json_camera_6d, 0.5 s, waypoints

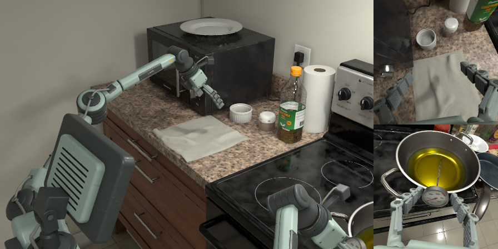R 359 272 949, 70 53 48, 26 44 -86, 79. L 88 -88 1633, 48 58 65, 55 38 -74, 116. Camera 804, -2 -89 -46
{"right": {"position": [0.359, 0.272, 0.949], "rotation": [0.665, -0.727, -0.169, 0.263, 0.440, -0.858], "gripper": 0.079}, "left": {"position": [0.088, -0.088, 1.633], "rotation": [0.683, -0.717, 0.137, 0.549, 0.381, -0.744], "gripper": 0.116}}

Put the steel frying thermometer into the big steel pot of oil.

{"right": {"position": [0.335, 0.253, 0.940], "rotation": [0.663, -0.731, -0.161, 0.276, 0.439, -0.855], "gripper": 0.043}, "left": {"position": [0.089, -0.087, 1.633], "rotation": [0.683, -0.717, 0.137, 0.549, 0.381, -0.744], "gripper": 0.076}}
